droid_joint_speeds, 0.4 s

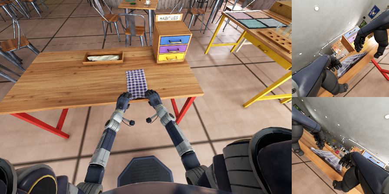R joints -75 -1 64 75 -48 12 47, 558 -67 8, 67 25 -70, 65 24 72, 54, tips 15 12 124, 21 81 125, 4 82 125, -13 82 122, -27 84 109. L joints 7 -2 -17 76 132 -12 -134, 552 68 7, 68 -24 -70, -66 23 -72, 54, tips 15 -13 124, 21 -82 125, 4 -82 125, -13 -82 122, -28 -84 109. Torso joints 590. Base. Head -6 54. Camera 105 -7 661, 58 -6 -81, -10 -100 0

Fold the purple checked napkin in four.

[0.03, 0.06, 0.04, -0.11, 0.01, 0.09, -0.08, 0.53, 0.002, 0.013, 0.000, 0.000, -0.007, 0.000, 0.000, -0.003, 0.000, 0.000, -0.006, 0.000, 0.000, -0.006, 0.000, 0.02, 0.04, -0.03, -0.12, 0.29, -0.04, -0.28, 0.56, 0.001, -0.016, -0.001, 0.000, 0.011, 0.000, 0.000, 0.008, 0.000, 0.000, 0.006, 0.000, 0.000, 0.009, 0.000, 0.000, 0.000, 0.000, 0.000, 0.00, 0.00]
